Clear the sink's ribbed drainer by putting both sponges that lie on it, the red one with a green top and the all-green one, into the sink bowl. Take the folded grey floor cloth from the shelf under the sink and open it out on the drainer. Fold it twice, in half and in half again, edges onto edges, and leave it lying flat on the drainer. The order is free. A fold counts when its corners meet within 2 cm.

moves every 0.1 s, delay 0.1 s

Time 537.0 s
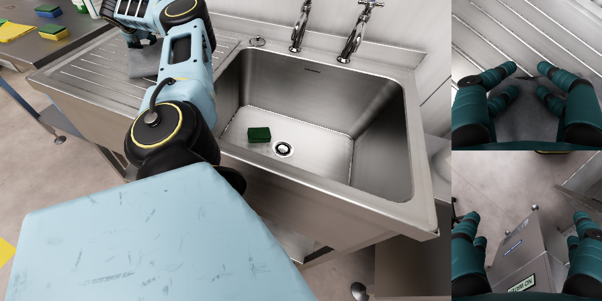C553 R606568207500600500466500594112t519434631i519566631m481566631r481434631e569518141 L422592449495569572597486520024t519520631i519480631m481480631r481521631e481546358

hold
L498498499t500497500i500502500m500501501r500497500
L497498499t500495500i500505500m500505500r500494500
Lt500494500m500505500
L498499499501499500500t500494500i500505500m500506500r500494500
Lt500494500i500505500m500506500r500494500
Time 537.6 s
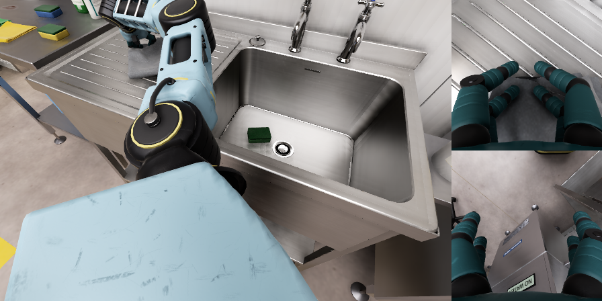C553 R606568208500600500466500594112t519434631i519566631m481566631r481434631e569518141 L421592449495569572597486520015t519515631i519484631m481484631r481516632e481546358

Lt500494500i500505500m500506500r500494500
Lt500494500i500505500m500506500r500494500
Lt500494500i500505500m500506500r500493500
Lt500494500i500505500m500506499r500493499
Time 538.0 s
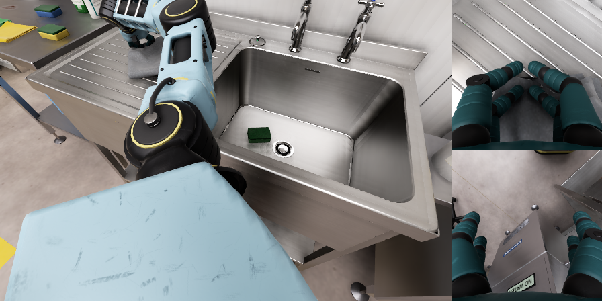C553 R606568207500600500466500594112t519434631i519566631m481566631r481434631e569518140 L421592449494568573597486521002t519508631i519489631m481490632r481510632e481546358

L500495499t500494500i500505500m500507499r500493499
L501489500i500505500m500508499r500492499
L502483500t500496499i500507499m500503499r500496499
L502480500i500508499
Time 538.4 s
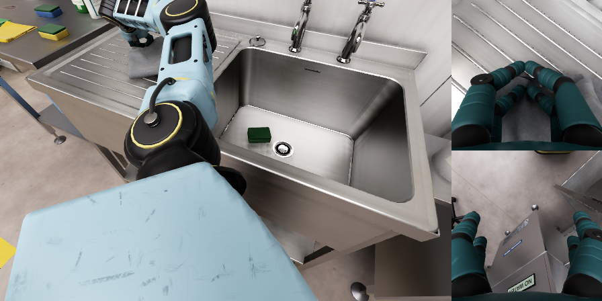C553 R606568207500600500466500594112t519434631i519566631m481566631r481434631e569518140 L421590449494569573597486521000t519504633i519491633m481491633r481508633e482546358

L501482499t500496498i500505498m500507497r500493497
Lt500492496i500510495m500513495r500488495
L500494499501500499500t500488494i500517491m500519491r500481491
L500498499t500484491i500523487m500525487r500475486
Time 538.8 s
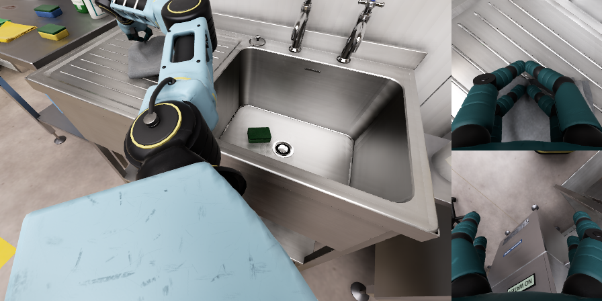C553 R606568207500600500466500594112t519434631i519566631m481566631r481434631e569518140 L422586449494569573597486521000t519503632i519492633m481491633r481508633e482545358

hold
hold
L499499498500500500500t500485492
L498499498
L496499498
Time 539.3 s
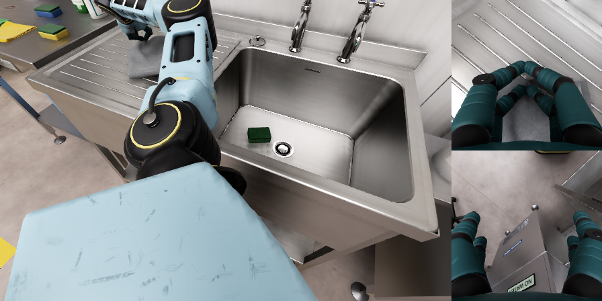C553 R606568207500600500466500594112t519434631i519566631m481566631r481434631e569518140 L422586449494568573597486521000t519503632i519492632m481492633r481507633e482545358

L492499497501499501500
L487499496502498502500
L483499495502498503500
L481498495502498503500
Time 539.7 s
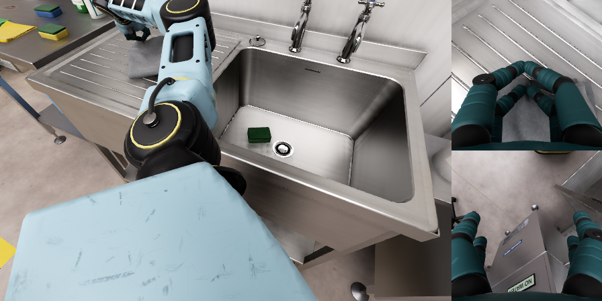C553 R606568207500600500466500594112t519434631i519566631m481566631r481434631e569518140 L419586448492567574597487522000t519503632i519492632m481492633r481507633e481545358

L482498495502498503500
L485499495502498503500
L490499496
hold
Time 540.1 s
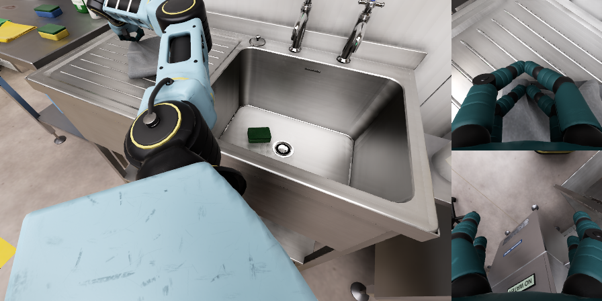C553 R606568207500600500466500594112t519434631i519566631m481566631r481434631e570518140 L414585447489566575597489524000t519503632i519492632m481492633r481507633e480546358

hold
hold
L499499499
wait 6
L498500498
L496500498501499500500
L492501498
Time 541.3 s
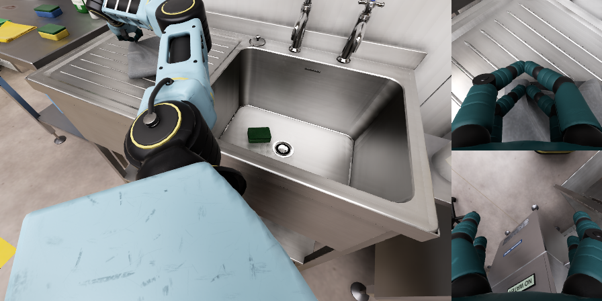C553 R606568207500600500466500594112t519434631i519566631m481566631r481434631e569518140 L413585447488565575597490524000t519503632i519492632m481492633r481507633e479546358

L488502497502498501500
L485504496502498501500
L483505496503498502500
L484505496
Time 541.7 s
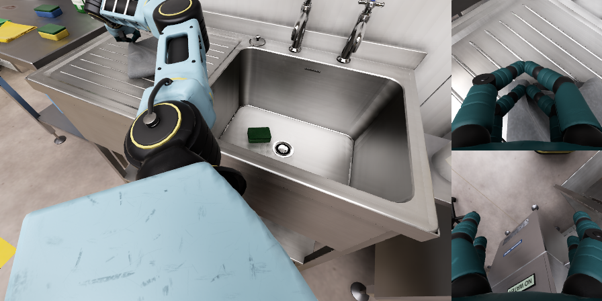C553 R606568207500600500466500594112t519434631i519566631m481566631r481434631e569518140 L410586447486564576596490526000t519503632i519492632m481492633r481507633e477547358

L485504497503498501500
L487503497502498501500
L490502497
hold
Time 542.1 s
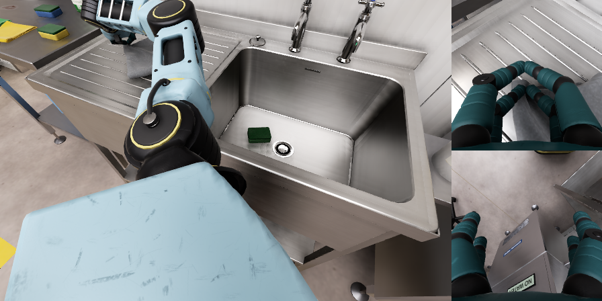C553 R606568207500600500466500594112t519434631i519566631m481566631r481434631e570518140 L405588446484562577596491527000t519503632i519492632m481492633r481507633e475547358

hold
hold
hold
L501498499
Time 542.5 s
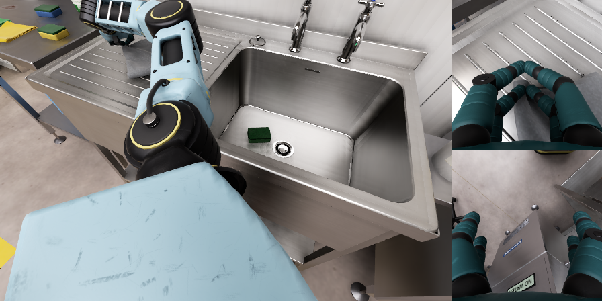C553 R606568207500600500466500594112t519434631i519566631m481566631r481434631e570518140 L405588446484562577596491528000t519503632i519492632m481492633r481507633e474547358

L502496499
L506493500499501499500
L510491500498502499500
L514491501498502498500
L517492502498502499500
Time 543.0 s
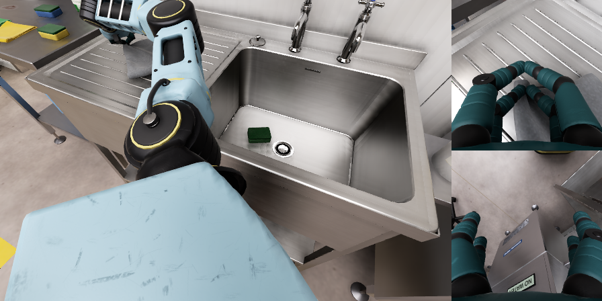C553 R606568207500600500466500594112t519434631i519566631m481566631r481434631e570518140 L407587446485563576596490527000t519503632i519492632m481492633r481507633e476547358

L518496502498502499500
L518498502498502499500
L514500501
L510500500
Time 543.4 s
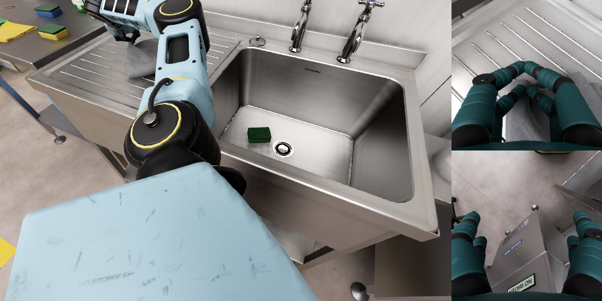C553 R606568207500600500466500594112t519434631i519566631m481566631r481434631e570518140 L412585447487564575596490525000t519503632i519492632m481492633r481507633e479546358

L505500500
L502500500500501500500
hold
hold
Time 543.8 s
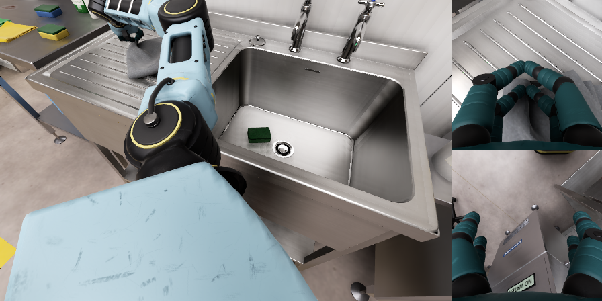C553 R606568207500600500466500594112t519434631i519566631m481566631r481434631e569518140 L414586447488565575596490524000t519503632i519492632m481492633r481507633e480546358

hold
L500499498
hold
L498499498
L495500498
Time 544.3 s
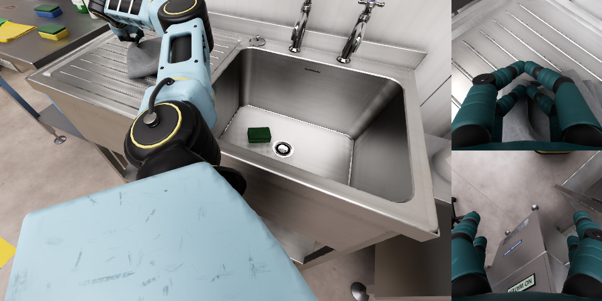C553 R606568207500600500466500594112t519434631i519566631m481566631r481434631e569518140 L414586447488565575597490524000t519503632i519492632m481494632r481504632e480546358

L491502497501499500500
L488504497502498500500
L486506496
L485507496503498500500
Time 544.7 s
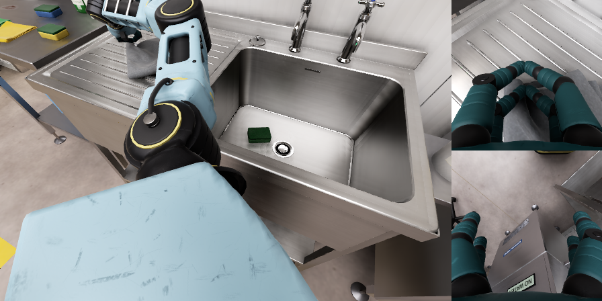C553 R606568207500600500466500594112t519434631i519566631m481566631r481434631e569518140 L411587447487564576596490525000t519503632i519492632m481494632r481504632e478546358

L486508496502498501500
L488509497
L491509498501499502500
L493509498501499502500
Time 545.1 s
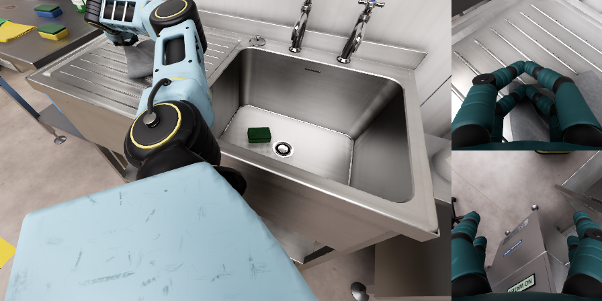C553 R606568207500600500466500594112t519434631i519566631m481566631r481434631e570518140 L408590446485562577596490526000t519503632i519492632m481494632r481504632e476547358

L495507498
L497505498501499501500
hold
hold
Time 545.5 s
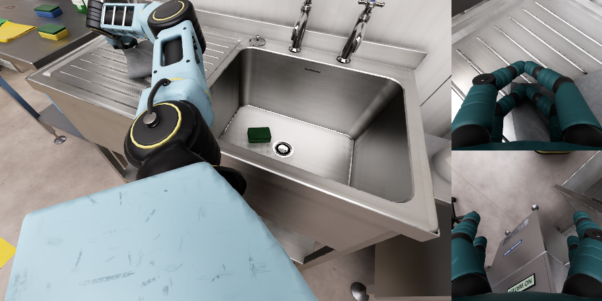C553 R606568207500600500466500594112t519434631i519566631m481566631r481434631e570518140 L406592446484561577596492527000t519503632i519492632m481494632r481504632e476548358

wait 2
Lt500490494i500517490m500517490r500484490
Lt500503498i500503496m500502496r500499496
Lt500515500i500490499m500488499r500513499
Lt500517500i500487500m500485500r500516500
hold
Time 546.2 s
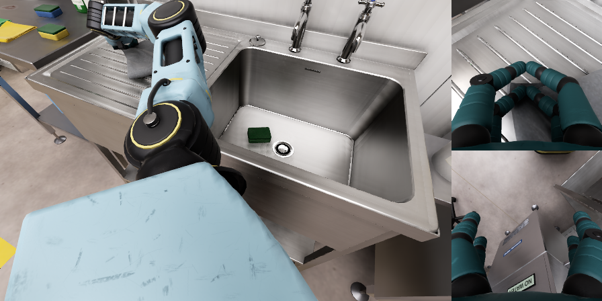C553 R606568207500600500466500594112t519434631i519566631m481566631r481434631e570518140 L406592446483561577596492527006t519511631i519489631m481489630r481510630e476548358

Li500493500
Lr500503500
Lt500502500i500497500m500498500r500502500
L500497499m500498500r500502500
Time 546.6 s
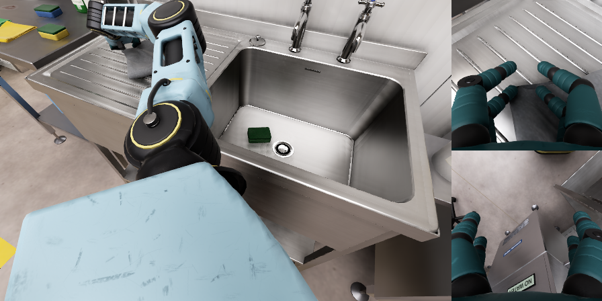C553 R606568207500600500466500594112t519434631i519566631m481566631r481434631e570518140 L406592446483561577596492527026t519521631i519479631m481479631r481521631e476548358

L501494499499500500500t500502500i500498500m500498500r500502500
L503487499498500500500t500505500i500494500m500494500r500506500
L505480499496501500500t500502500i500498500m500498500r500502500
L508475499495501501500t500509500i500491500m500491500r500509500
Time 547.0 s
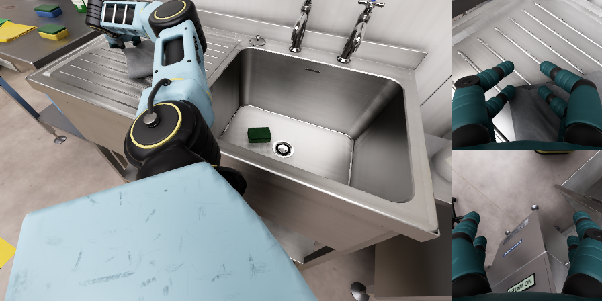C553 R606568207500600500466500594112t519434631i519566631m481566631r481434631e570518140 L407589446484563576596492527034t519525631i519475631m481475631r481525631e477547358

L511473499495502501500t500502500i500498500m500498500r500502500
L519475498494502501500t500511500i500489500m500488500r500512500
L528477497493503501500t500502500i500498500m500497500r500502500
L537481495492503500500t500512500i500487500m500487500r500513500
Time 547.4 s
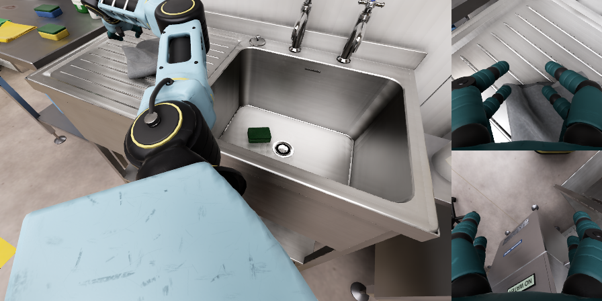C553 R606568207500600500466500594112t519434631i519566631m481566631r481434631e570518140 L412582446484568572597495526049t519533631i519468631m481467631r481533631e480546358

L543485494492503500500t500502500i500497500m500498500r500502500
L547488494492503500500t500512500i500487500m500487500r500513500
L549489494492503500500t500502500i500497500m500497500r500503500
L549490494492503500500t500513500i500486500m500486500r500514500
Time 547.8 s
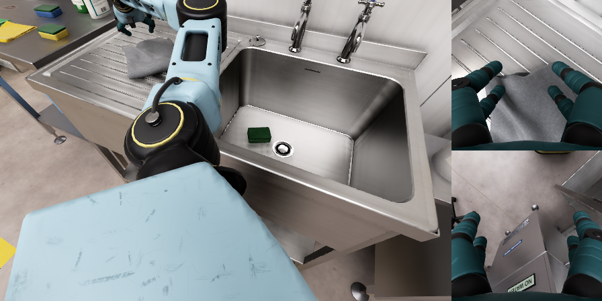C553 R606568207500600500466500594112t519434631i519566631m481566631r481434631e569518140 L426578444486573567597497523067t519542632i519459632m481458632r481541632e491544358

L547490494492503500500t500511500i500488500m500489500r500512500
L539492494493503500500m500490499
L529494495i500495499r500505499
L517496496497502500500
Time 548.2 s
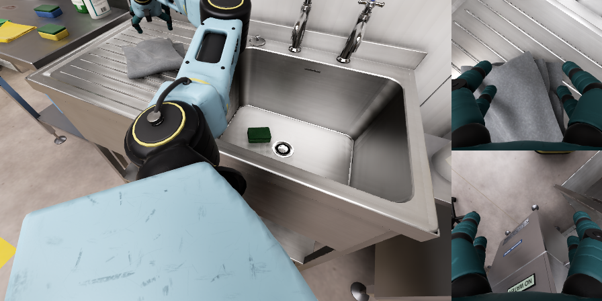C553 R606568207500600500466500594112t519434631i519566631m481566631r481434631e569518140 L440575443488578562598499520089t519553632i519448632m481448631r481552632e500543356

L508498497m500499500
hold
hold
hold
L499500500i500502500m500502500r500498500
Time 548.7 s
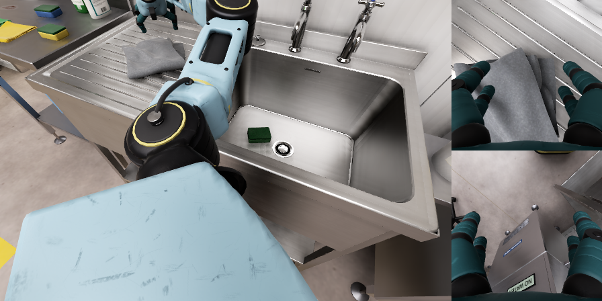C553 R606568207500600500466500594112t519434631i519566631m481566631r481434631e569518140 L442575442489579560598499519090t519553632i519447631m481447631r481553631e501543356

L498501502501499500500t500497500i500508501m500508501r500492501
L496503505502498501500i500505500m500505500r500495500
L494506508503498501500t500491500i500505500m500504500r500495500
L493508510503497501500t500491500i500504500m500504500r500496500
L492509512504497501500t500492500i500510500m500509500r500490500
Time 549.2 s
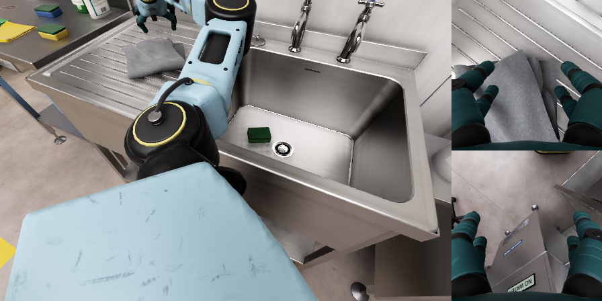C553 R606568207500600500466500594112t519434631i519566631m481566631r481434631e569518140 L441576444487578562598500521077t519547632i519453631m481452631r481547631e500544356

L491509512504497501500t500500499i500504500m500503500r500497500
L491509513504497501500t500496500i500510500m500509500r500490500
L491509512504497501500t500490500i500508500m500508500r500492500
L491509512504497501500t500498500i500503500m500503500r500497500
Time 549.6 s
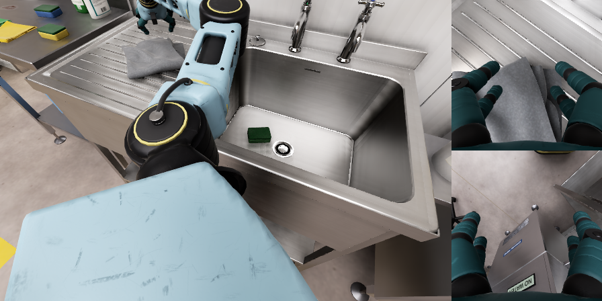C553 R606568207500600500466500594112t519434631i519566631m481566631r481434631e569518140 L438580449484575564597500524063t519541631i519461631m481460632r481539631e497546357

L491510512505497501500t500493499i500510499m500510499r500490499
L491509513505497501500t500491500i500510500m500509500r500490500
L491509512504497501500t500488500i500512500m500512500r500488500
L492508512504498501500t500488500i500507500m500511500r500493500
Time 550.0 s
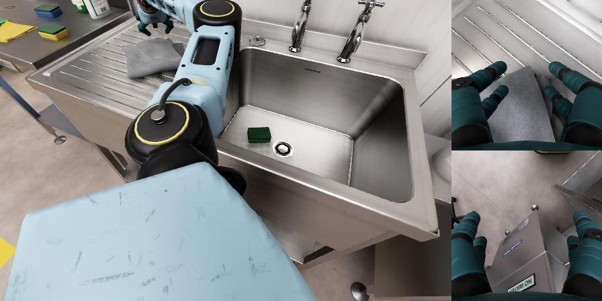C553 R606568207500600500466500594112t519434631i519566631m481566631r481434631e569518140 L435583453481572567596500527043t519530631i519471631m481470631r481529631e494548358

L493506509503498501500t500495500i500505500m500505500r500495500
L495504506t500498500i500502500m500502500r500498500
Lt500496499i500508498m500507498r500492498
L498501500t500499500i500501500m500501500r500499500
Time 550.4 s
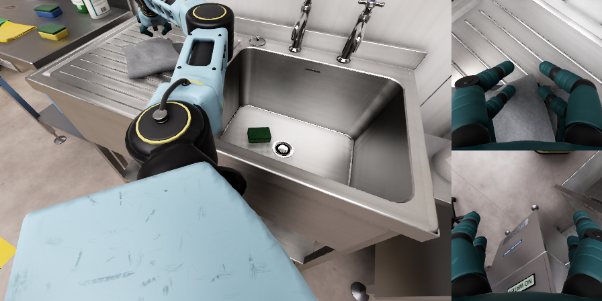C553 R606568207500600500466500594112t519434631i519566631m481566631r481434631e569518140 L433585456479570568596500529029t519523631i519477631m481477631r481523631e491549358

L499500499501500500500t500495499i500508498m500508498r500492498
Lt500500501i500500501m500500501r500500501
L500499499i500499501r500501501
Lt500501500i500497501r500503501
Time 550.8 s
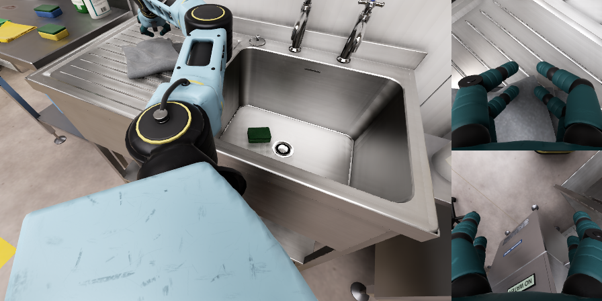C553 R606568207500600500466500594112t519434631i519566631m481566631r481434631e569518140 L433586457479570569596500529021t519520631i519482630m481481631r481518630e491549358

hold
Lm500499500
L499500499
L499502499
L499504499
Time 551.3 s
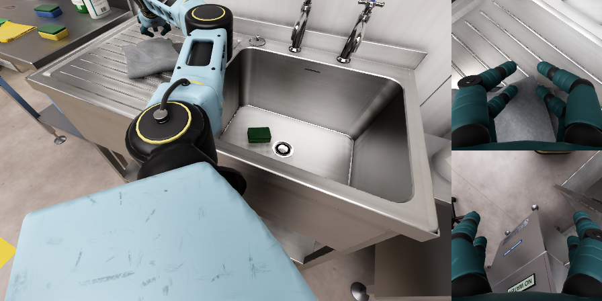C553 R606568207500600500466500594112t519434631i519566631m481566631r481434631e569518140 L433586457479570569596500529024t519520631i519480631m481480631r481520631e491549358

L499506498
L500506498
L500507498
L500506499
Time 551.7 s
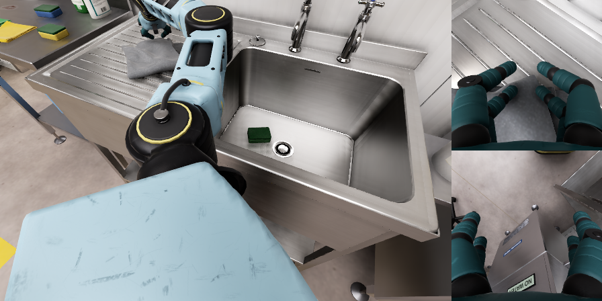C553 R606568207500600500466500594112t519434631i519566631m481566631r481434631e569518140 L433588457479569569596500529024t519520631i519480631m481479631r481520631e491550358

L499506499
L499506499
L499507498
L499507498
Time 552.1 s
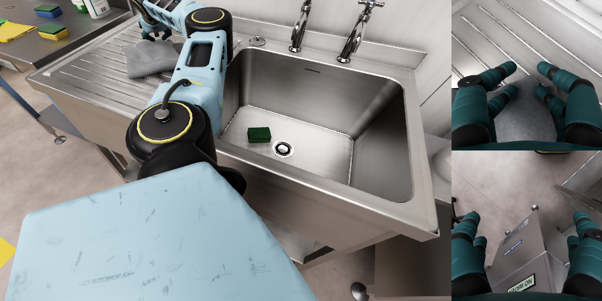C553 R606568207500600500466500594112t519434631i519566631m481566631r481434631e569518140 L433590457479569569596500529024t519520631i519480631m481480631r481520631e491550358

L499507498
L499506499
L499506499
L500506499
